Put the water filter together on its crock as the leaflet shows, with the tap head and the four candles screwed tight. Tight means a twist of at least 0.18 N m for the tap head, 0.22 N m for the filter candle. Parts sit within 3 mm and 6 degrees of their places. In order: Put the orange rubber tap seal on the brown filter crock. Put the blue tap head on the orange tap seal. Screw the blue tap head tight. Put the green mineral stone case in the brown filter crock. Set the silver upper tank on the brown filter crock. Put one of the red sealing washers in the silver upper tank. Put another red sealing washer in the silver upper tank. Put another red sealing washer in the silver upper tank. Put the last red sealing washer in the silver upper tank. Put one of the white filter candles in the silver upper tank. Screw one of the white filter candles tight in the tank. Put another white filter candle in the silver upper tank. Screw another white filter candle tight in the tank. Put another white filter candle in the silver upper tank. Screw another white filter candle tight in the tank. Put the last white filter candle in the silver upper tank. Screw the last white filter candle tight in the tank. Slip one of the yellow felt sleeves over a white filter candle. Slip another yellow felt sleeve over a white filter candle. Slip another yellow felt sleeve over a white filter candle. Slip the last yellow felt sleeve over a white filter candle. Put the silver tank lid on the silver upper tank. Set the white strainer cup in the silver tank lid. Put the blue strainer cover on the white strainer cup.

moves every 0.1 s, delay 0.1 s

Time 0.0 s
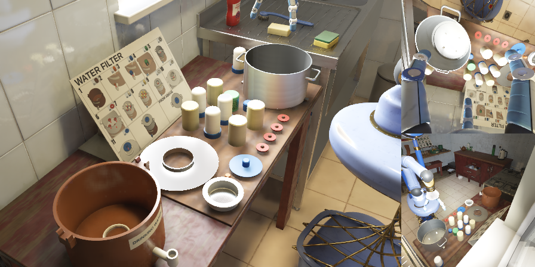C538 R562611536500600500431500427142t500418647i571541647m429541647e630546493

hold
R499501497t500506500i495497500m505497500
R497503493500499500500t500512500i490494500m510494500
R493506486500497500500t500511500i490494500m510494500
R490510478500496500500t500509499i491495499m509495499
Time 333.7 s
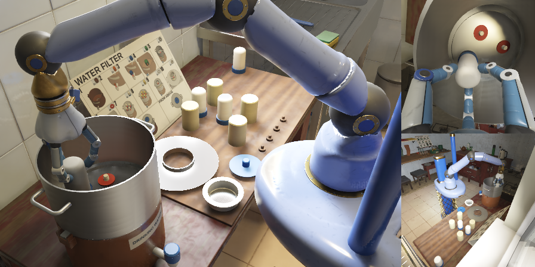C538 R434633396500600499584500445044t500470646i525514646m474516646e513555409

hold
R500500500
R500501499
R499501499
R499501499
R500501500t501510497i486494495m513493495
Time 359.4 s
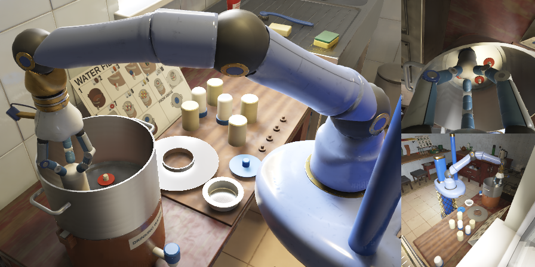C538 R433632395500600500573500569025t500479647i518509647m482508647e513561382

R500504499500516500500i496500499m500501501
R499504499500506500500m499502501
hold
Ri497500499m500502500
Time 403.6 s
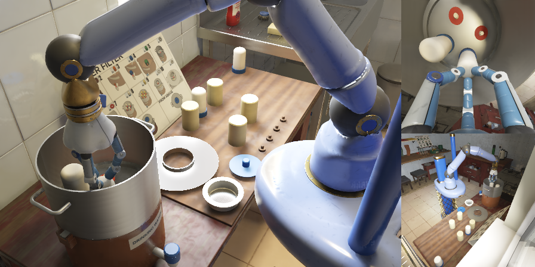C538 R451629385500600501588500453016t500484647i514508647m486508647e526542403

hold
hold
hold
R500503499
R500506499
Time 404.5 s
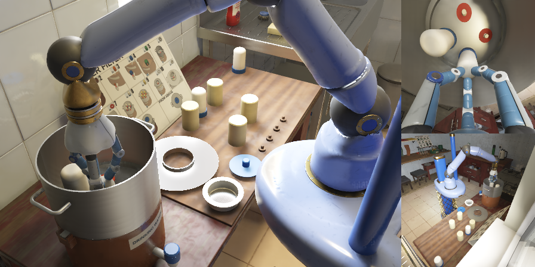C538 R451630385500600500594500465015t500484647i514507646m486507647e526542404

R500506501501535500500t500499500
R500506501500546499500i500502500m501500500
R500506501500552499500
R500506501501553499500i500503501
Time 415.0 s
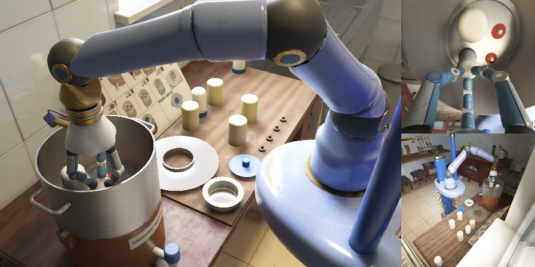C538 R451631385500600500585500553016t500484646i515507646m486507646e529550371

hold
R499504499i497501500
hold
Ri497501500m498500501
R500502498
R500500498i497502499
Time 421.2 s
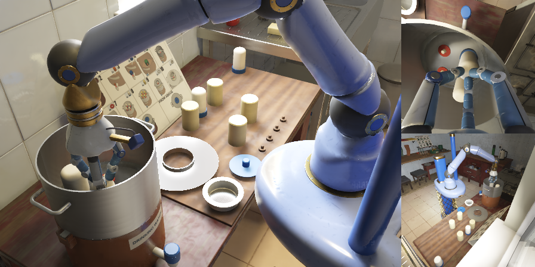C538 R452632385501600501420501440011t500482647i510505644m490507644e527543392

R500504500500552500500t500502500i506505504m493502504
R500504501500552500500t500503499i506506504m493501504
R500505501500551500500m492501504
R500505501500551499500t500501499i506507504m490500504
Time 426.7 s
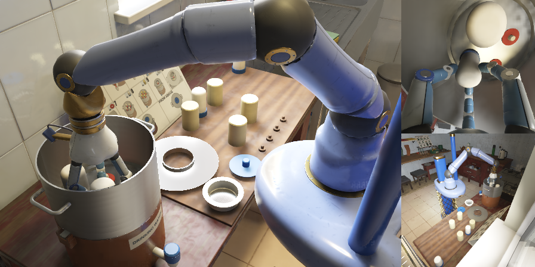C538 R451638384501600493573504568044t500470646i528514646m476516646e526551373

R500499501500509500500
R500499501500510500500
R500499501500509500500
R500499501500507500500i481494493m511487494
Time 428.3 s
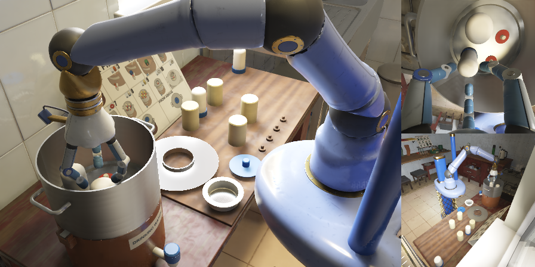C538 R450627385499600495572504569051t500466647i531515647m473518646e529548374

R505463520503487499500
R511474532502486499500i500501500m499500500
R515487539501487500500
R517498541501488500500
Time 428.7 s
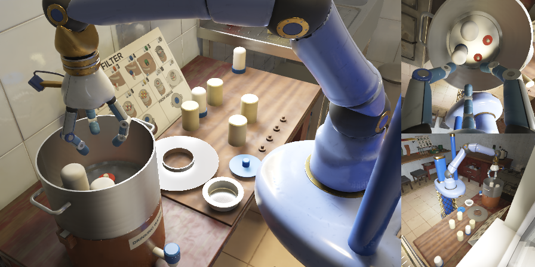C538 R452611394500600499558501581052t500466647i530517647m471517646e532543380

R517502543501488499500
R518502543500488499500
R517502543500488500500
R517502544501488500500
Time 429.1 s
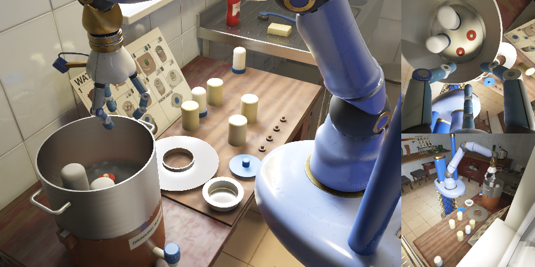C538 R459611413500600499542501591053t500466647i530517647m470517646e536538388

R516501544501489500500
R516500543500489500500e502496514
R518501543500488500500
R519502544501488500500
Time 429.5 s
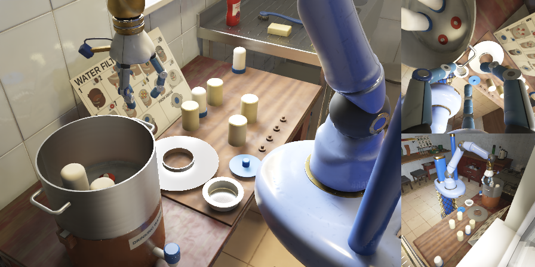C538 R466612432500600499525501597053t500466647i530517647m470517646e538535395

R519502546501488499500
R517503545500488499500
R517505544500487500500
R517508542501487500500
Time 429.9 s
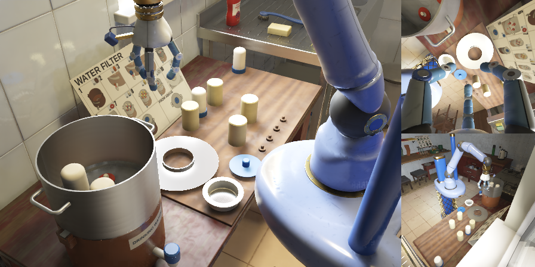C538 R474613452501600499507501600053t500466647i530517647m470517646e537534404

R517510541501486500500
R515512541500486500500
R514514543500486500500
R513516543501485500500e487511522
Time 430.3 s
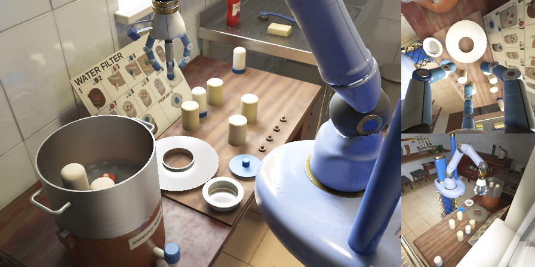C538 R481617470501600499486501599053t500466647i530517647m470517646e535536412

R513516543501484500500e488512523
R513517543500484500500e490513527
R513517542500485501500e492514528
R512518541501485501500e493515529
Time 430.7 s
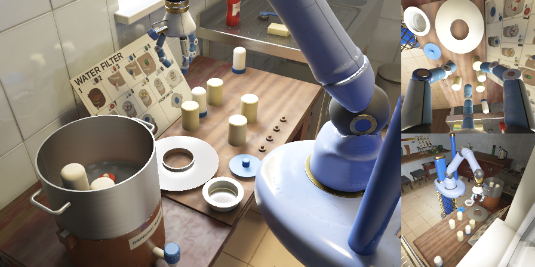C538 R487625489501600499463501593053t500466647i530517647m470517646e529541424

R511518541501485500500
R510518541501485500500
R510518542501485501500
R511518541501485501500
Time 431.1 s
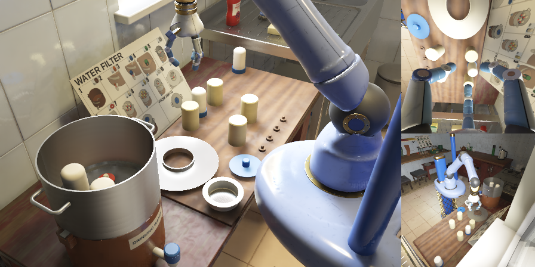C538 R492633507501600499442501582053t500466647i530517647m470517646e526549438

R511520538500486500500
R510523534500487500500
R509526527501490501500
R507527518501493501500
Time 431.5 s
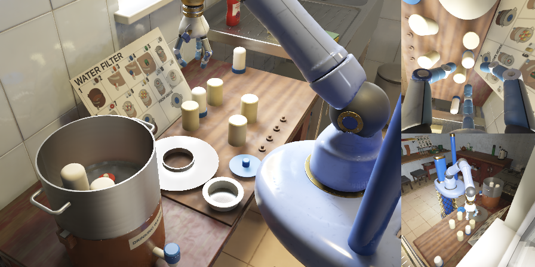C538 R496642524501600499426502567053t500466647i530517647m470517646e526560453

R504528509501496500500
R501529504
R501528501
R501525500
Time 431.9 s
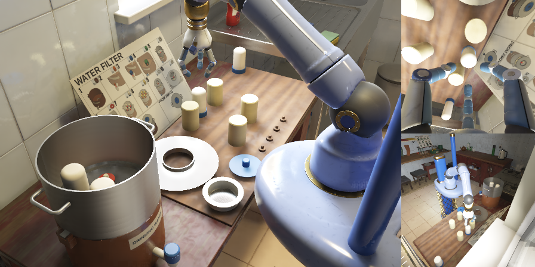C538 R498655530501600499421501562053t500466647i530517647m470517646e526566459

R500520500
R499516500
R499513500e495507501
R499512500e495506500
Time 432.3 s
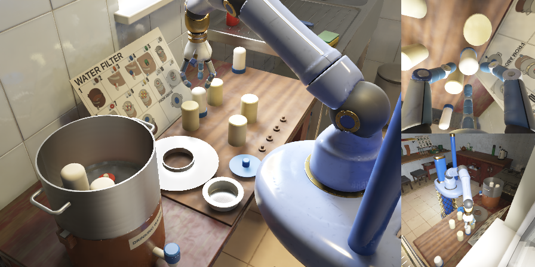C538 R498664530501600500422501562053t500466647i530517647m470517646e525570460

R499511500e498505501
R501508500e499504501
R501505500
R500503500
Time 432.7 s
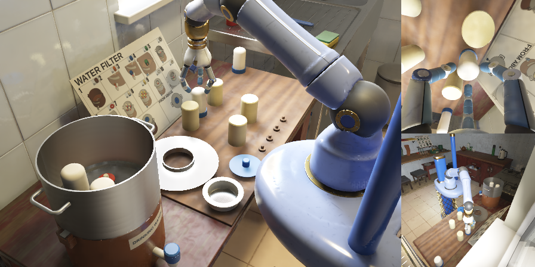C538 R498669530501600500422501562053t500466647i530517647m470517646e523573461

R500502500
hold
hold
hold
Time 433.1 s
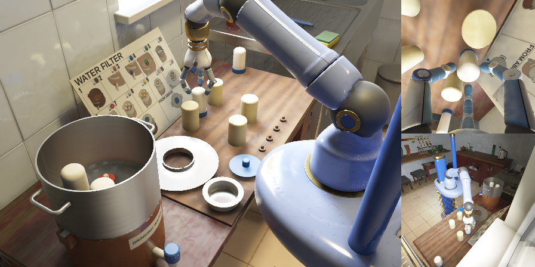C538 R498670530501600500422501562053t500465647i530517647m470517646e523573461

Rt500497500i502501500m498501500
R500500501
Rt500498500m498501500
R500501500
hold
R500502500
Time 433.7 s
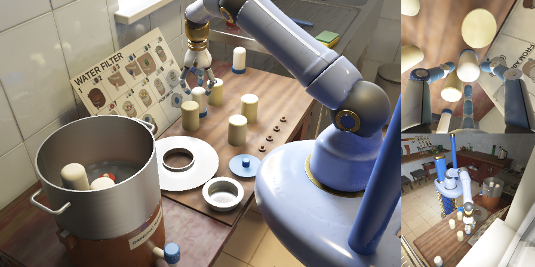C538 R498670530501600500422501562058t500463647i532518647m468518647e523574461

R501503501
R501505501
R500505501
R500505501
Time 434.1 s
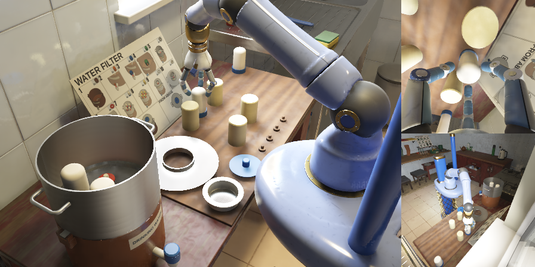C538 R499672530501600500422501562058t500463647i532518647m468519647e523575462

R500506500
R500506499
R500504499
R500502500
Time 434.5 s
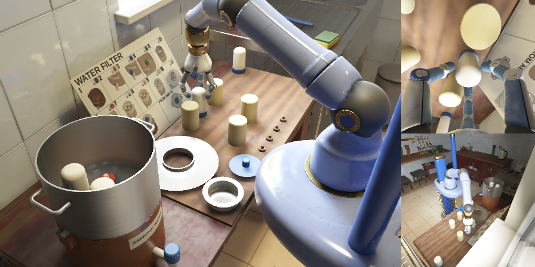C538 R498675530501600500422501562058t500463647i532518647m468519647e523576462

R501501500
hold
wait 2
Rt500505500i496497500m504497500
hold
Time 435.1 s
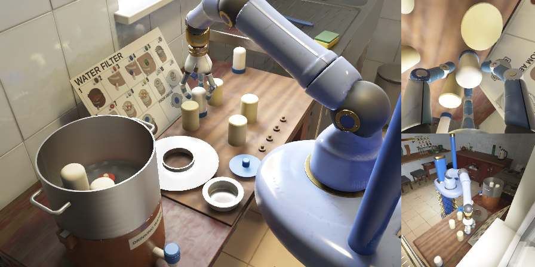C538 R499675530501600500422501562058t500463647i532518647m468519647e523576462

Rt500505500i496498500m504498500
Rt500505500i495498500m504498500
Rt500505500i499500500m504498500
R500500500t500501500m504498500
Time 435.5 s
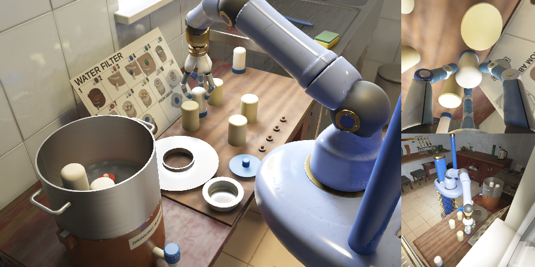C538 R499675530501600500422501562047t500469647i528516647m473516647e523576462

Rt500504498i494496498m505497498
Rt500508497i488493496m509494496
Rt500512496i484491494m514492494
hold
Rm513493495
R500499500
R500498500
R500495500
R500492500
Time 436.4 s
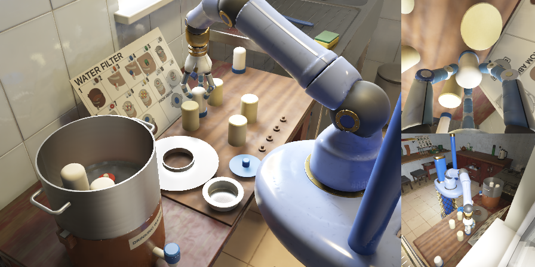C538 R499675530501600500422501562044t500471646i527516647m474515646e523576462

R500486500
R499477500
R499470500
R499466500
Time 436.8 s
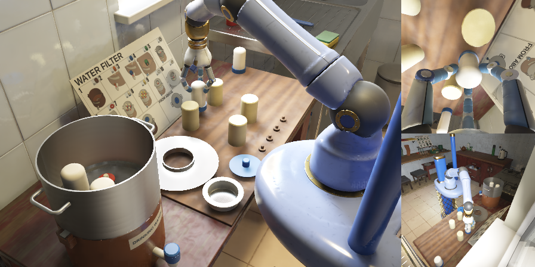C538 R498667530501600500422501562044t500471646i527516647m474515646e524573461

R499464499500499500500
R500462498
R499461493500497500500
R497461487499494500500
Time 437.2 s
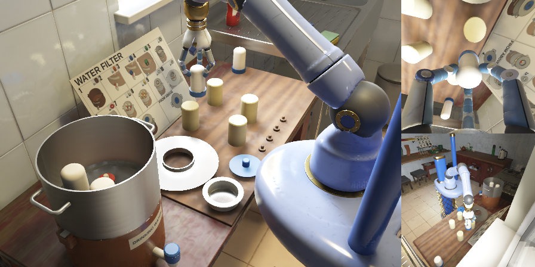C538 R498651530501600501421500561044t500471646i527516647m474515646e526566458

R494463482499491500500
R490463478500489500500i486490494e501480479
R490463475500487499500
R492461471499487499500
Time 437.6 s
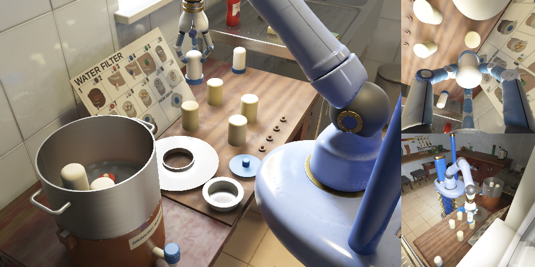C538 R495635521500600501413500549044t500471646i527516646m474515646e528556451

R493462470499487500500
R491464470499487500500
R489468467499486500500
R487472465500486500500
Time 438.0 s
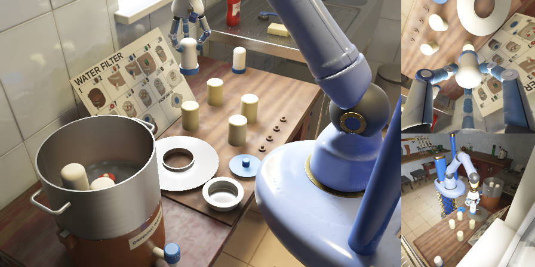C538 R491619508500600500405500530044t500471646i527515646m474515646e532546440

R487475463500486499500
R486479461499486499500
R485481459499486500500
R486482458499486500500
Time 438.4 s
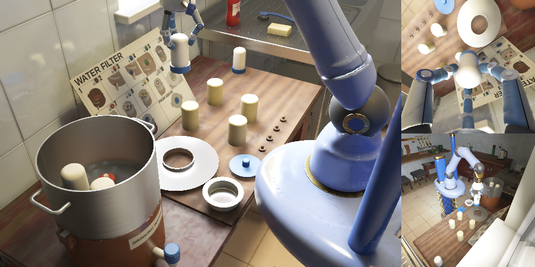C538 R486609491501600500400501509044t500471646i527515646m474515646e536539430

R485482457499486500500
R483483457500486500500
R483485457500486499500
R483487456499486499500
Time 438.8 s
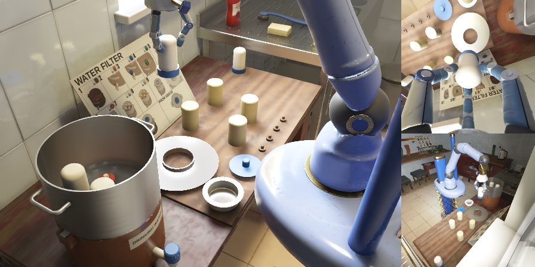C538 R479602473500600501401501487044t500471646i527515646m474515646e541534422

R483488457499486500500
R483488459499486500500e500497486
R481489459499486500500e497499487
R479491459500487500500e495501489
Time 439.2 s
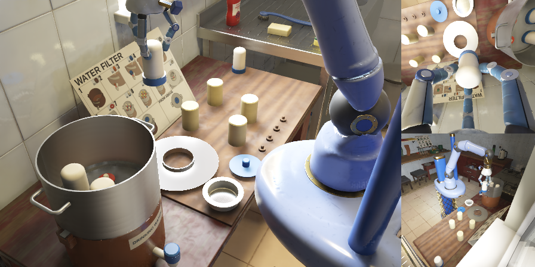C538 R472596454501600501406501466044t500471646i527515646m474515646e542532416

R478493461500487500500e492504490
R475495461499487501500
R474498462499487501500
R476500465500487500500
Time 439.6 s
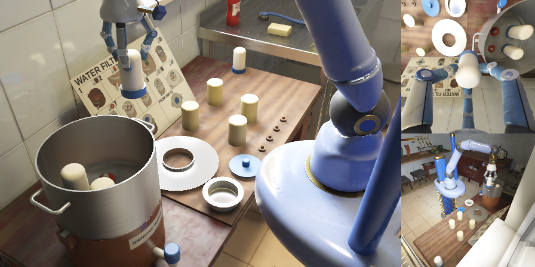C538 R461594436500600501414501448044t500471646i527515646m474515646e539534411

R476500464500487500500
R474500463500488501500
R475504464500488501500
R478512468500487500500
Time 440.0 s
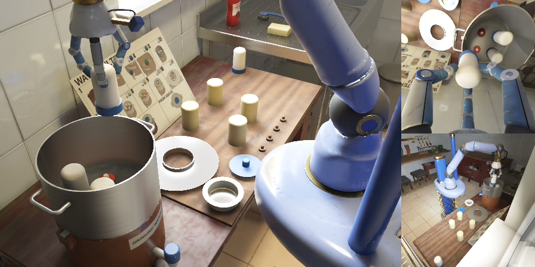C538 R450594420500600501426501433044t500471646i527515646m474515646e531538407

R485521478499487500500
R494530493499490501500
R499534501500492501500
R500534501500494501500
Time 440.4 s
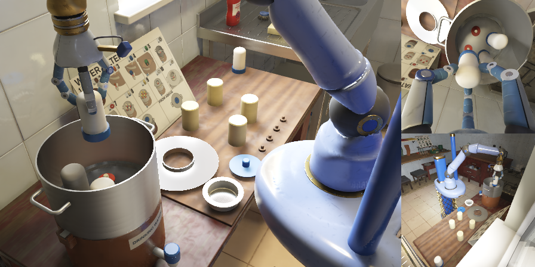C538 R445606413500600501439501421044t500471646i527515646m474515646e526542405

R499533499
R501531499500499500500
R501529500
R499528500e495505496
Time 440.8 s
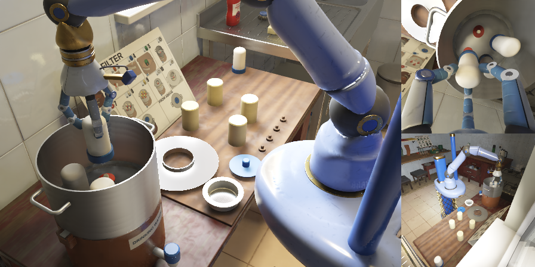C538 R445620413500600501442501418044t500471646i527515646m474515646e524543405

R499524499
R500519499
R501514500
R501509500
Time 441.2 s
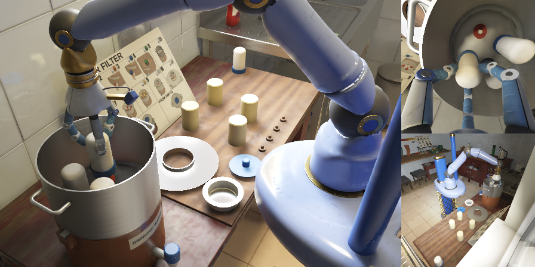C538 R445631412500600501442501418044t500471646i527515646m474515646e522545404

R500505500
R500503500
hold
hold
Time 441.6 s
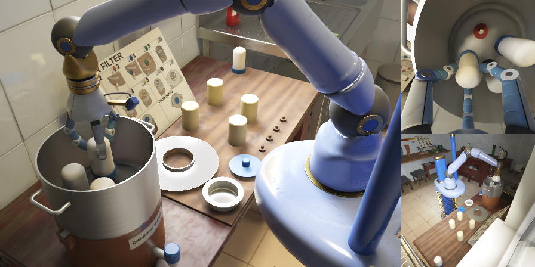C538 R444633412500600501442501418044t500471646i527515646m474515646e521546404

hold
R501500502
R501502503
R501502502
R501502501
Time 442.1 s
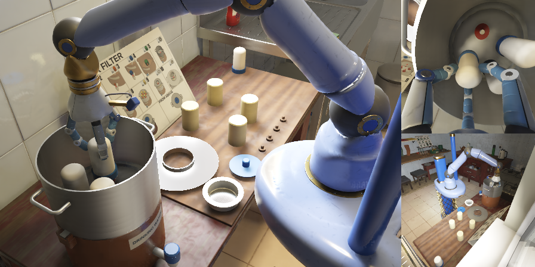C538 R445634413500600501442501418044t500471646i527515646m474515646e521546404

R501502501
R500502501
R500502501
R501502501
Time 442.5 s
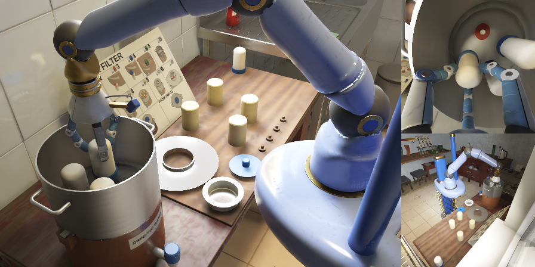C538 R445635413500600501442501418044t500471646i527515646m474515646e521546404

R501502500500501500500
R500502500499502500500
R500502501499504501500
R500502501500506501500t500512496i485492494m514492495
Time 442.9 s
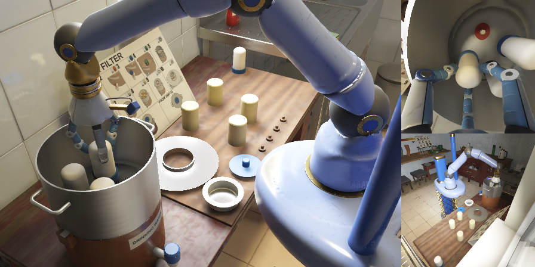C538 R445636413500600501440501420041t500472646i526514646m476514646e520547404

R500501501500509500500
R500501501500511500500
R500502501500512500500
R501502500500513500500
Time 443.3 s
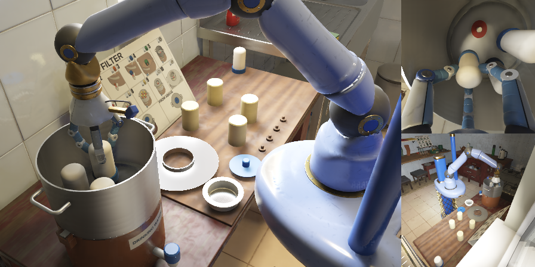C538 R445637413500600501430501429041t500473646i526515646m476515646e520547404

R500502501500513500500
R500502501500512500500
R500502501500509500500
R500502501500506500500
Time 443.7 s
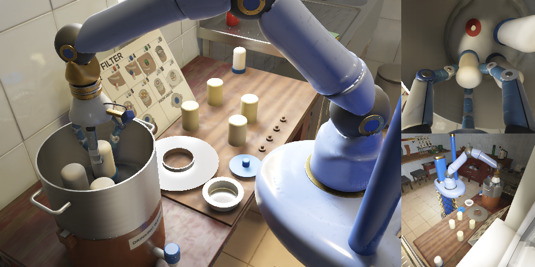C538 R445637413500600501418501443041t500473646i526515646m476515646e520547403

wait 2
R500503501t500507498i489494497m508493497
Rt500502499i496498499m503498499
Rt500499500i501500500m499500500
Rt500499500i501501500m499501500
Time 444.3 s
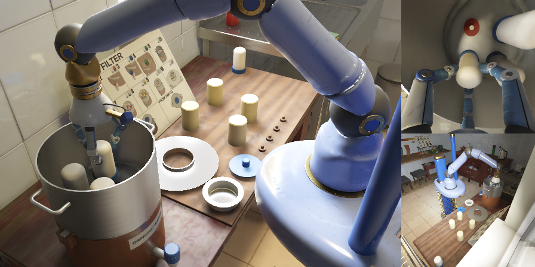C538 R445637413500600501416501446042t500472646i527515646m476515646e520547402

Rt500498500i501501500m498501500
Rt500498500i501501500m498501500
Rt500497500i501501500m498501500
Rt500498500m498501500
R500499500500499500500m498501500
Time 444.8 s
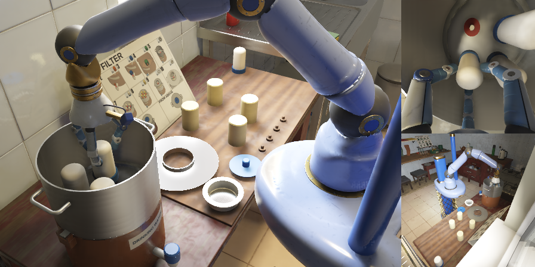C538 R445638413500600501416501446048t500469646i530517646m474517646e520547402

R500496499499494500500i500499500m498501500
R500494498499489500500i499499500m498501500
R500491498500487500500t500499500
R500488499500487499500t500498500m499500500
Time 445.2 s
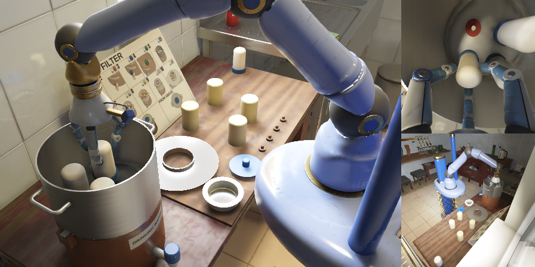C538 R445636413500600501421500439050t500468646i530517646m472518646e521547403

R501485500500488499500
R501484500500490500500i500501500m499500500
R501489500500491500500
R500495500500492500500
